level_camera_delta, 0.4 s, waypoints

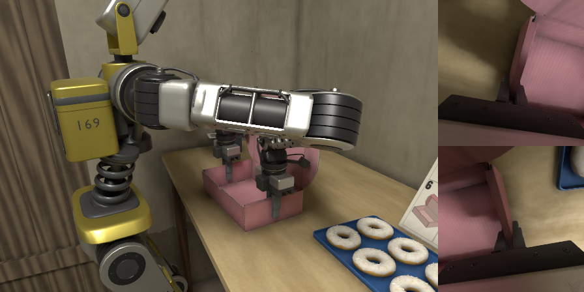R 126 444 735, 0 100 0, 43 0 -91, 9. L 9 442 983, 0 100 1, 42 1 -91, 9. Base. Camera 477, -2 32 95, 100 5 0

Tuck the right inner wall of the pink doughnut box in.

R500501501500500500491 L501503499500500500512 B500500500
